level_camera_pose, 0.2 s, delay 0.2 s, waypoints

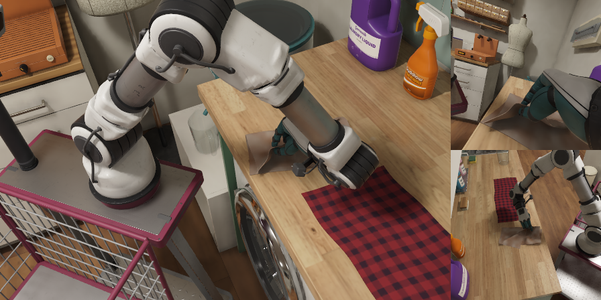R 40 711 701, -45 82 36, -15 -47 87, 0, tips 15 37 124, 17 52 125, 7 44 69, -10 41 62. Camera 1668, -8 71 70, 99 11 0
R510678425455582536485453587000t500500500i500500500m500500500r500500500

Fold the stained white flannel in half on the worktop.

R509678426453581536489454588000t500502500i500499499m500500501r500500501
